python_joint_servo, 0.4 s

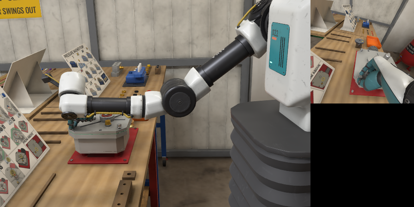R joints 47 1 48 -43 -92 121, 612 -369 1018, 36 -18 -92, -44 -90 0, 1, tips 15 36 124, 16 59 126, 7 44 74, -10 41 66, -21 39 59. Torso joints 462. Base. Camera 414 702 1442, -8 -94 -32, -99 10 -4
arm.servo_j([0.826, 0.010, 0.842, -0.745, -1.614, 2.105])
arm.gripper.move(0.001)
arm.move_thumb(0.015, 0.036, 0.124)
arm.move_index(0.016, 0.059, 0.126)
arm.move_middle(0.007, 0.044, 0.074)
arm.move_ring(-0.010, 0.041, 0.066)
arm.move_little(-0.021, 0.039, 0.059)
torso.move(0.462)
base.move(0.000, 0.000, 0.000)

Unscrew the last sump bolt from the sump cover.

arm.servo_j([0.639, 0.077, 1.210, -0.559, -1.446, 1.584])
arm.gripper.move(0.000)
arm.move_thumb(0.016, 0.052, 0.119)
arm.move_index(0.019, 0.041, 0.119)
arm.move_middle(0.007, 0.044, 0.069)
arm.move_ring(-0.010, 0.041, 0.061)
arm.move_little(-0.020, 0.039, 0.056)
